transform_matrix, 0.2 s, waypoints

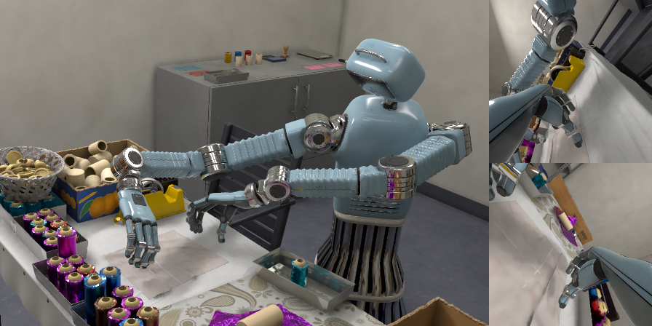R 519 -619 43, 26 -26 -93, 78 62 4, 58, tips 17 53 128, 25 128 128, 6 127 127, -11 125 123, -28 128 106. L 361 -459 42, 33 -21 -92, 49 87 -2, 61, tips 16 -50 128, 25 -127 127, 6 -127 127, -11 -128 123, -27 -129 106. Camera 1792 -282 807, -93 -6 -36, -9 99 6
right matrix: -0.569 0.781 0.257 0.519 0.739 0.623 -0.257 -0.619 -0.361 0.043 -0.932 0.043; gripper: 0.058; thumb: 0.017 0.053 0.128; index: 0.025 0.128 0.128; middle: 0.006 0.127 0.127; ring: -0.011 0.125 0.123; little: -0.028 0.128 0.106
left matrix: -0.805 0.494 0.328 0.361 0.448 0.869 -0.208 -0.459 -0.388 -0.020 -0.921 0.042; gripper: 0.061; thumb: 0.016 -0.050 0.128; index: 0.025 -0.127 0.127; middle: 0.006 -0.127 0.127; ring: -0.011 -0.128 0.123; little: -0.027 -0.129 0.106

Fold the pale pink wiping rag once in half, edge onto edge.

right matrix: -0.470 0.855 0.220 0.500 0.819 0.515 -0.253 -0.615 -0.330 0.061 -0.942 0.045; gripper: 0.051; thumb: 0.017 0.055 0.128; index: 0.025 0.123 0.128; middle: 0.006 0.123 0.127; ring: -0.011 0.120 0.123; little: -0.028 0.124 0.106
left matrix: -0.873 0.372 0.315 0.372 0.334 0.927 -0.168 -0.455 -0.355 -0.041 -0.934 0.045; gripper: 0.048; thumb: 0.016 -0.057 0.127; index: 0.025 -0.122 0.127; middle: 0.006 -0.122 0.127; ring: -0.011 -0.123 0.123; little: -0.027 -0.124 0.106
